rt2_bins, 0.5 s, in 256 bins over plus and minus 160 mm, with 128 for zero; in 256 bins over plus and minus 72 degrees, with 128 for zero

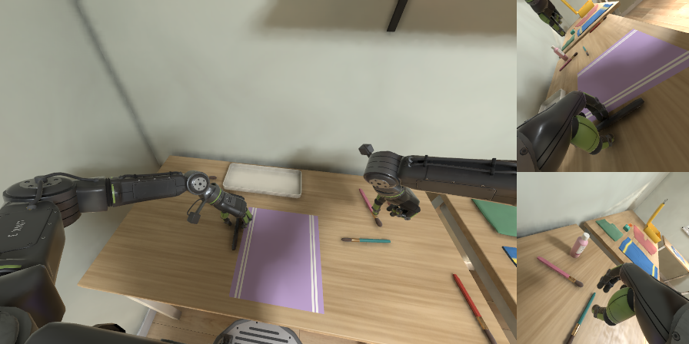R 468 -309 939, 0 0 -100, 22 -98 0, 31, tips 15 24 124, 24 69 125, 6 70 125, -10 40 66, -21 40 60. L 428 139 815, 0 -1 -100, -8 100 -1, 33, tips 15 -22 124, 23 -70 126, 6 -70 125, -10 -40 66, -21 -39 60. Base. Camera 100 12 1431, 69 11 -72, 15 -99 0

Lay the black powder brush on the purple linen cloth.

0 132 127 124 128 128 128 172 128 128 128 128 128 128 128 128 128 128 128 128 128 128 128 128 128 130 128 128 127 195 128 125 128 128 132 128 129 132 128 128 128 128 128 128 128 128 128 128
